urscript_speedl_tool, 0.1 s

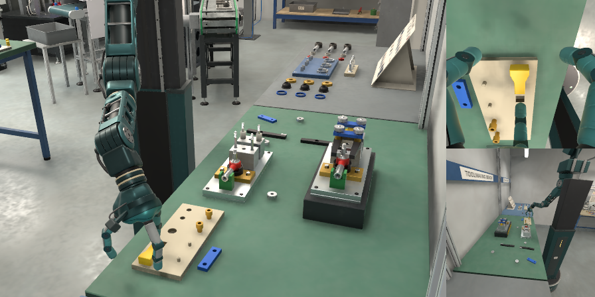R -187 641 846, 0 100 0, -63 0 78, 108, tips 0 -62 152, 54 31 152, -54 31 152. Base. Camera 699, -1 43 90, 100 2 0

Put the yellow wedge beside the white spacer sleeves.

speedl(in_tool([-0.001, -0.003, 0.035, 0.00, 0.00, 0.00]), a=5)
rq_move(68)
set_thumb([0.000, 0.000, 0.000])
set_index([0.000, 0.000, 0.000])
set_middle([0.000, 0.000, 0.000])
set_base([0.000, 0.000, 0.00])
